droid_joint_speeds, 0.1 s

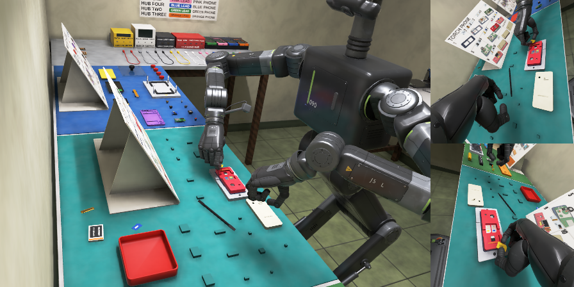R joints 67 52 -83 121 71 -49 17, 360 -80 29, -18 10 -98, 57 82 -2, 3, tips 18 33 107, 19 58 108, 6 44 69, -10 41 62, -21 40 56. L joints 53 72 -52 128 80 -60 2, 379 216 109, 0 0 -100, -65 76 0, 4, tips 17 -33 107, 18 -61 108, 6 -43 74, -10 -40 66, -21 -39 59. Torso joints 280. Base. Camera 815 792 634, -39 -79 -47, -92 38 12

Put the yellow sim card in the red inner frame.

[-0.08, -0.12, -0.01, 0.33, -1.01, -0.35, 1.39, 0.99, 0.000, 0.000, 0.000, 0.000, 0.000, 0.000, 0.000, 0.000, 0.000, 0.000, 0.000, 0.000, 0.000, 0.000, 0.000, 0.00, 0.00, 0.00, 0.00, 0.00, 0.00, 0.00, 0.96, 0.000, 0.000, 0.000, 0.000, 0.000, 0.000, 0.000, 0.000, 0.000, 0.000, 0.000, 0.000, 0.000, 0.000, 0.000, -0.002, 0.000, 0.000, 0.00]
